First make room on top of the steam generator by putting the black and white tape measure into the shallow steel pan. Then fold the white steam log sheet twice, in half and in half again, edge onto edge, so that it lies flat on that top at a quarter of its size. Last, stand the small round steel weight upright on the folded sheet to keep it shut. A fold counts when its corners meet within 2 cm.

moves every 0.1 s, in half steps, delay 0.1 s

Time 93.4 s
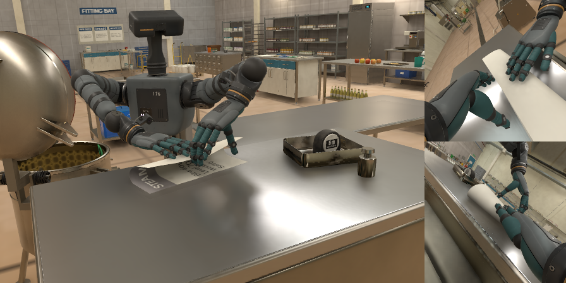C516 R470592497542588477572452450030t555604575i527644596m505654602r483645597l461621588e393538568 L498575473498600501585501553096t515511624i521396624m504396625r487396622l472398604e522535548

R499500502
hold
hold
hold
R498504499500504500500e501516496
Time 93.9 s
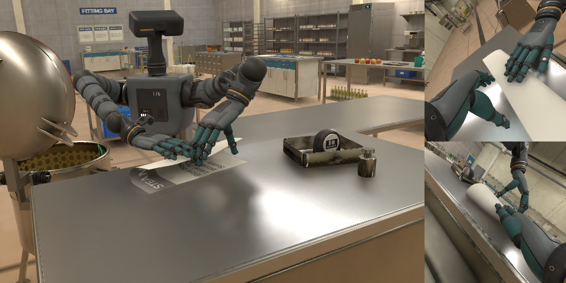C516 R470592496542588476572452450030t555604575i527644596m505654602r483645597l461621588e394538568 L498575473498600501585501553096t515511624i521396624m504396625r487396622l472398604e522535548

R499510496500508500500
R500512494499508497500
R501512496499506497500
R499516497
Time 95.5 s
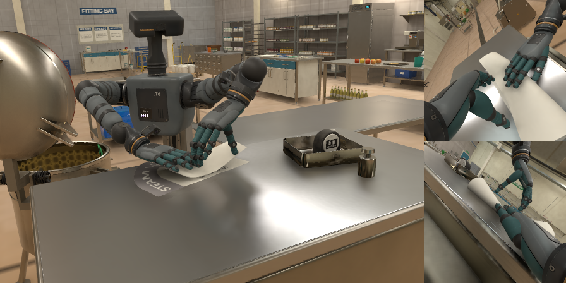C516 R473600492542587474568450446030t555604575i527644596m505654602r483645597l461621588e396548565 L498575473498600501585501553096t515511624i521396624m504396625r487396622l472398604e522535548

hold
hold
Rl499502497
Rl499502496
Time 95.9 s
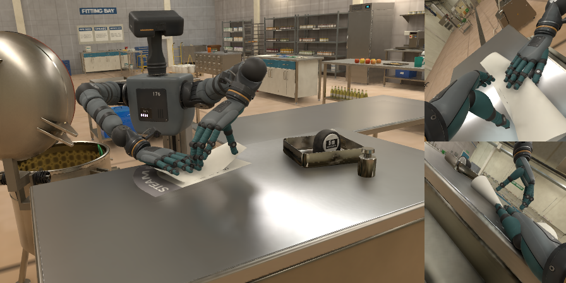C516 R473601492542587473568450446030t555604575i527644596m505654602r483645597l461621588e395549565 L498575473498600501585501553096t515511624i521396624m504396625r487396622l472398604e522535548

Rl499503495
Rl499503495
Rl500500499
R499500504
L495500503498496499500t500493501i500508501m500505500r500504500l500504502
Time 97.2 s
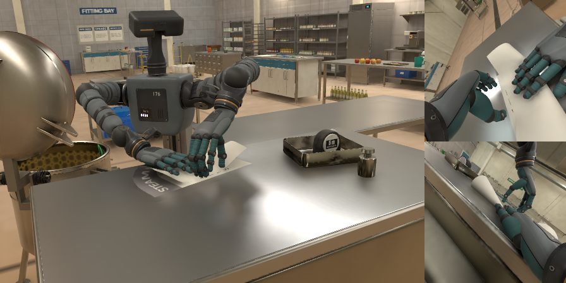C516 R473601492542587473568450446030t555604575i527644596m505654602r483645597l460622586e396549565 L494581466506599491570502571061t515491625i521416625m504413625r487414622l473413610e524533551

Rl499503494 L495520509t500491500i500505500m500504500
Rl500500501 L497516509t499500500i501500500m500500501
L497506508t500502500i500498500m500501500
Rl501498503 Li500497500
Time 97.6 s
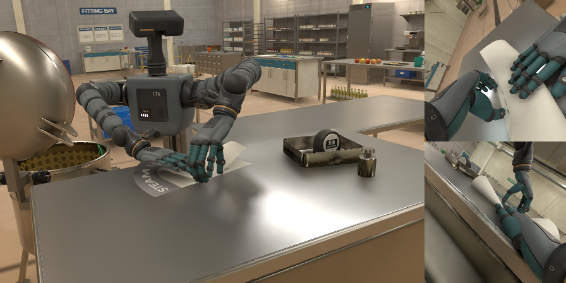C516 R473601492542587473568450446030t555604575i527644596m505654602r483645597l460623584e396549565 L494584467506599491570502571057t514488624i521417625m504414626r487415622l473414610e525534551

Lt501504500
Lt501504500
hold
Rl500500501 Lt502504500
R501498503 Lt502504500
R503498499 L500504506t502504500
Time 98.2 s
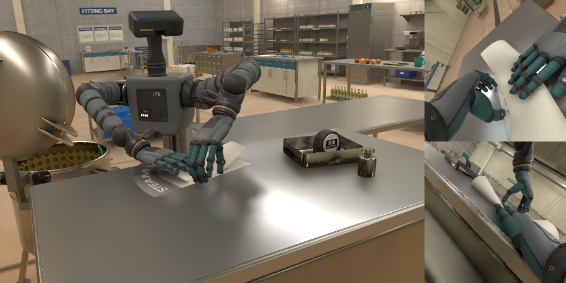C516 R473602492542587474568450446030t555604575i527644596m505654602r483645597l460623585e396549565 L494584467506599491570502571059t514490624i521416625m504415625r487415622l473414610e525534551

R503498499 Lt502504500
R504500499
R505500497
R504500499
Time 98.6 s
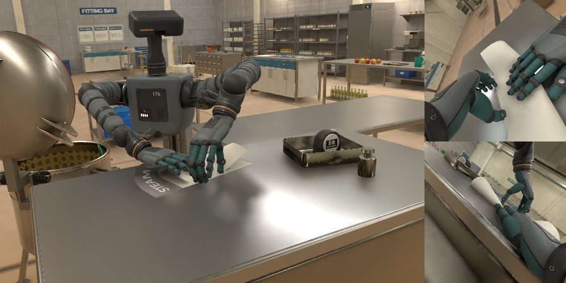C516 R474601491542587474568450446030t555604575i527644596m505654602r483645597l461623586e399549565 L494584467506599491570502571061t515492624i521416625m504415625r487415622l473414610e525534551

R502498501 Lt502502500
hold
Ri500499501
hold
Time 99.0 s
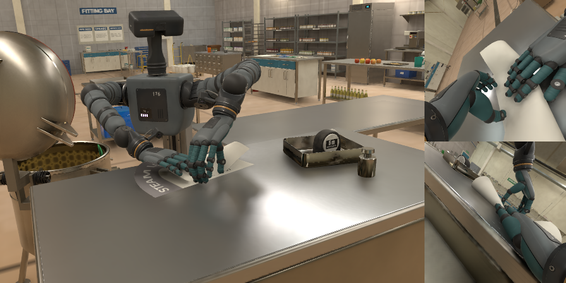C516 R475601490542587474568450446030t555604575i527644596m505654602r483645597l461623586e400550565 L494584467506599491570502571061t515492624i521416625m504415625r487415622l473414610e525534551

Lt502501500
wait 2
Rt501500499 Lt502501501
R499500502499502502500e507510498
R500500500 Lt502500501
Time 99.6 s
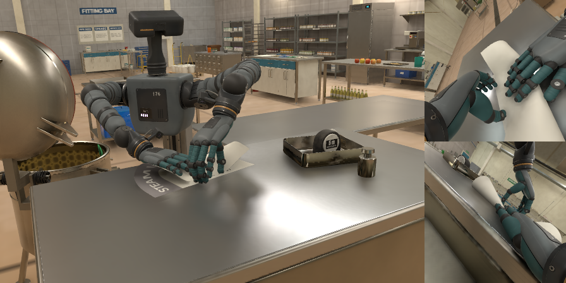C516 R475601490542587473568450446029t556604574i526643597m505654602r483645597l461623586e400550565 L494584467506599491570502571061t515492624i521416625m504415625r487415622l473414610e525534551

R500502500
R502502501501500503500t499500500 Lt502500500
R503502499t499500501i500501500
R503502499
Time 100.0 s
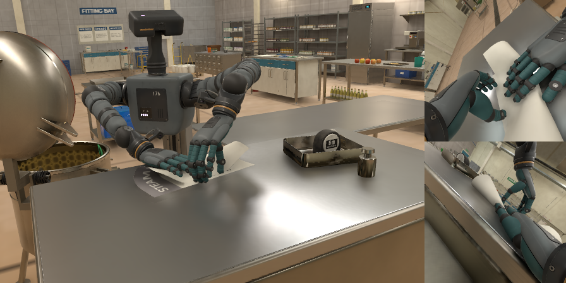C516 R475602489541587473568451446030t556604573i526643597m505654602r483645597l461623586e402551565 L494584467506599491570502571060t515491625i521416625m504415625r487415622l473414610e525534551

R501502503t502499501
Rt499500501i501500500
Ri500499500
hold
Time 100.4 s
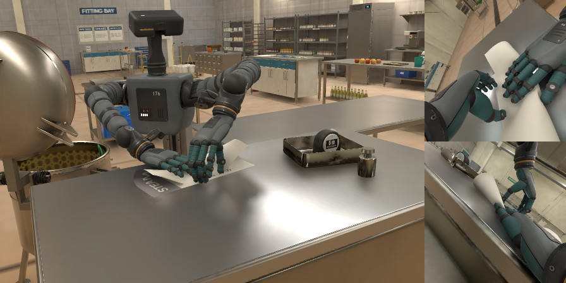C516 R476602488541587473568451445031t558603574i527644597m505654602r483645597l461623586e403551565 L494584467506599491570502571060t515491625i521416625m504415625r487415622l473414610e525534551

R498498506501498503500t497501501l500500499
R492484506504496506500
R487468506506494508500t497501501e514480503 L500506506501500498500t503500499
R485458508507492511500t499500500
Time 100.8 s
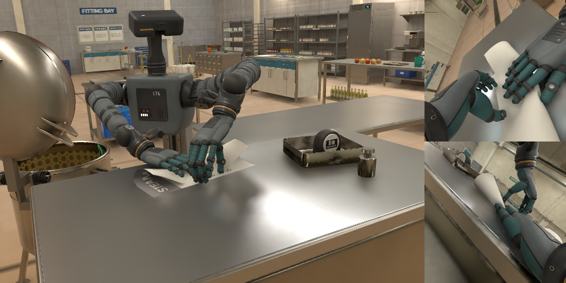C516 R475600488539589476571454446029t555604575i527643597m505654602r483645597l461622585e404548565 L494584467506599491570502571060t515491625i521416625m504415625r487415622l473414610e525534551

R484458509509492511500t501500500l500500501 Lt502499500
R482462515509492511500
R478468522509494511500
R475474530506496513500 Lt500499500
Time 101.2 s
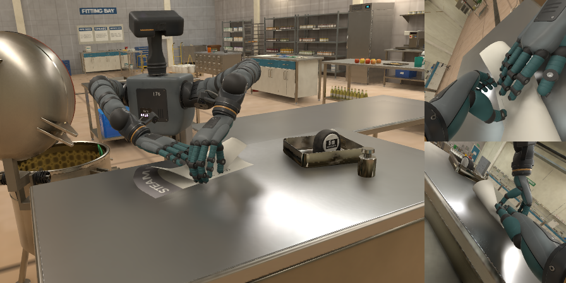C516 R471592491532593484578464448030t556604575i527643597m505654602r483645597l460623585e406540567 L494584467507599491570502571060t517491624i521416625m504415625r487415622l473414610e525534551

R474480533506498513500
R476484532509500511500l500500499
R480488527508500509500 Lt499499500
R488492517504500506500
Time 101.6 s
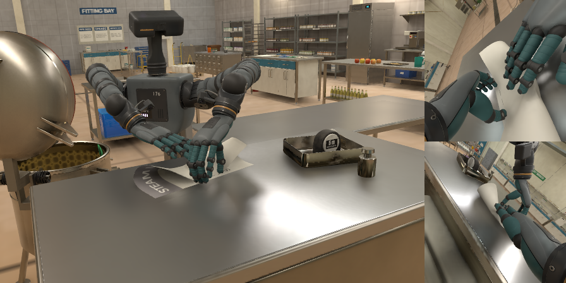C516 R466588497524597490581474447030t556604575i527643597m505654602r483645597l461622586e404531570 L494584467507599491570501571060t516491624i521416625m504415625r487415622l473414610e525534551

R493496508
hold
Rl500500501 Lt499499501i501500501
R499502502498500499500
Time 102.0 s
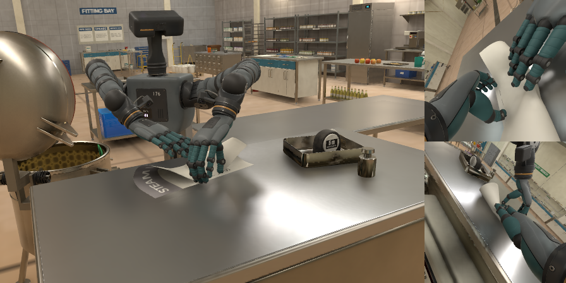C516 R465587498522597491581477447030t556604575i527643597m505654602r483645597l460623585e404530570 L494584467507599491570502571060t516491624i521416625m504415625r487415622l473414610e525534551

R503512497496500499500
R508524490493500496500 L499506504t498499500
R511530487493500496500 Lt499499500i500498500r500502500l500501500
R508530488492500497500l500500499 Lt500492499i500502499m500502500r500505500l500504500
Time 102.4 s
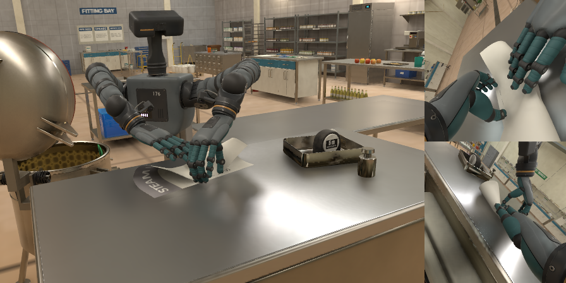C516 R467592495524596487581473448030t556604575i527643597m505654602r483645597l461623586e405535568 L494584467506599491570502571059t515491625i521417626m504415625r487415622l473414610e524534551

R504526493494500498500 Lt501486499i499505500m500504500
R503520499 Lt501484498i499506499m500505499r500504500l500503499
R499518502 Lt501490499i500506500m500505500r500505500l500504499
R499516502 L503502505t500496499i500506499m500505500r500507500l500506500
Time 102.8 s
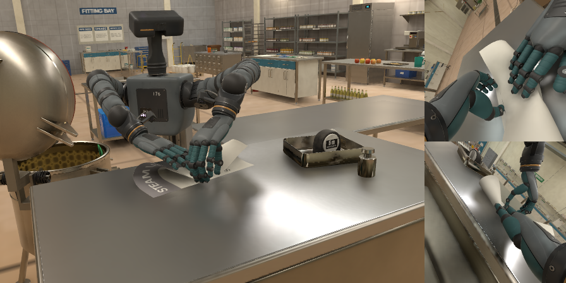C516 R468597493525596485581471449030t556604575i527643596m505654602r483645597l460622585e405539567 L493584466506599491570502571041t516477623i521420625m504420625r487421622l473419609e524534551

R501510504 L509488505t499506501i500502500m500503501r500507500l500506500
L516472503t499509501i500499500m500499500r500497500l500497500
R497500508i500500501l500500501 L525456506
Rm500498502 L538450513m500498500
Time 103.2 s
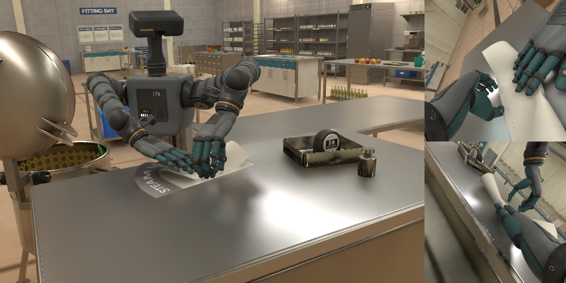C516 R468598493525596485581470449031t556604575i527644596m504655601r483645597l460623585e405540567 L497579466507599492570501571047t515484624i521421625m504422625r487422622l473420609e525533551

L537458515t500502500
Ri500499502 L529470514
Rm500498502 L514484509
hold
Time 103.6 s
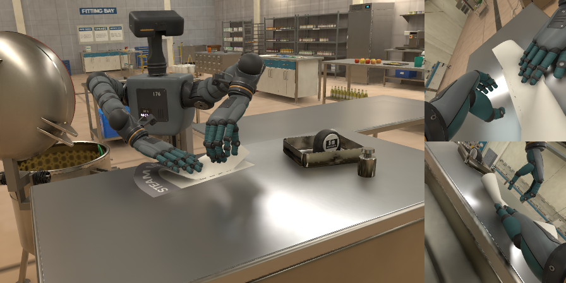C516 R468598493525596485581470449030t556604575i527644597m504654601r483645597l461623586e405540567 L504572468506599491570502571050t515485624i521420625m504421625r487421622l473418609e526532553

hold
Ri501499501
Rm500498503
hold
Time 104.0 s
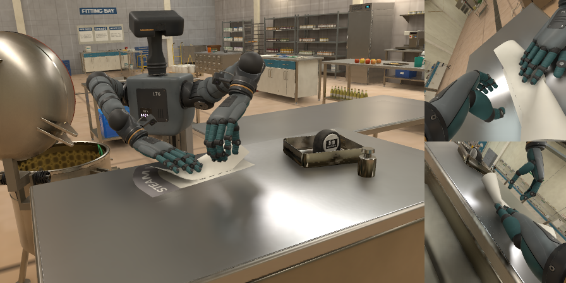C516 R468598493525596485581470449030t556604575i527644597m505654601r483645597l460623586e405540567 L504572468507599492570501571050t515485624i521420625m504421625r487420622l473418609e526532553

Ri500499500
L497498508
hold
hold
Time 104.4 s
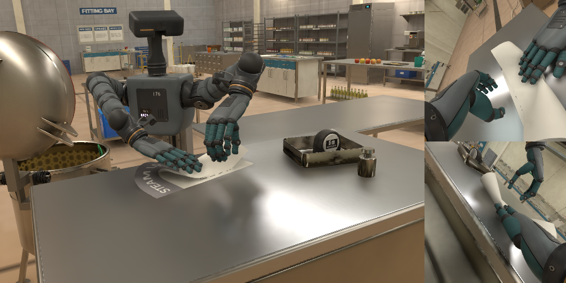C516 R468598493526595485580470449030t556604575i527643596m505654602r483645597l460623586e405540567 L504572468507599492570501571050t515485624i521420625m504421625r487420622l473418609e526532553

L498500506
hold
R500504506m499497503
R503506505500502500500i501499501
R504508506500506500500
R507508504500508500500
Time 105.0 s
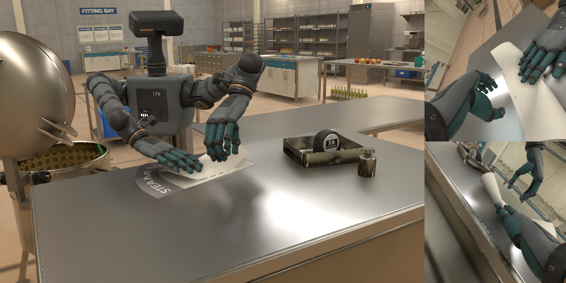C516 R469599493526595483579469447030t556604575i527643596m505655600r483645597l460623586e405540567 L504572468507599492570501571050t515485624i521420625m504421625r487420622l473418609e526532553

R508506503500508500500
R509506503500506500500i500499502
R507506504500506500500m498496505
R506504506502506501500
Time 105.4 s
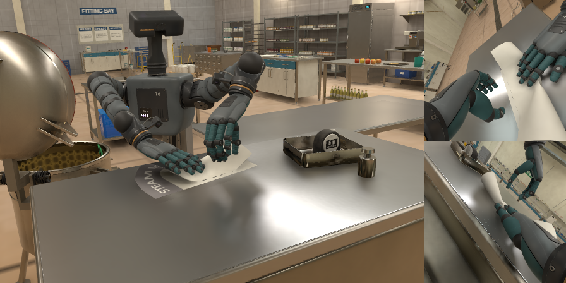C516 R471599492527594481576467444031t556604575i527644596m504655600r483645597l461623586e406540567 L504572468507599492570501571050t515485624i521420625m504421625r487420622l473418609e526532553

R504504506m499495505
R501504504501502503500m499495505
Rm499495505
Rm499495506
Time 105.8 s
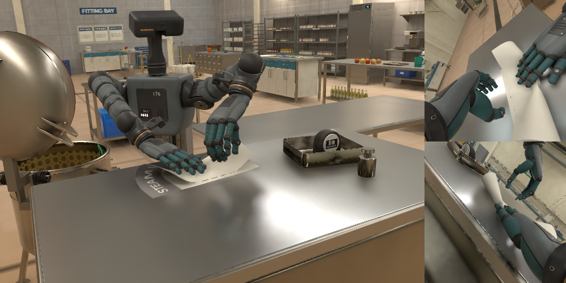C516 R472599492527594480574467442030t556604575i527644597m504654601r483645597l461623586e406540567 L504572468507599492570501571050t515485624i521420625m504421625r487420622l473418609e526532553

hold
L504492514502508501500t500495500i500505500m500505500r500505500l500505500
Rm499494506 L513484530501520503500
Ri501498502 L520478541503530503500t500499500i500501500m500501500
L523474546503534503500t501494500i500502500m500501500
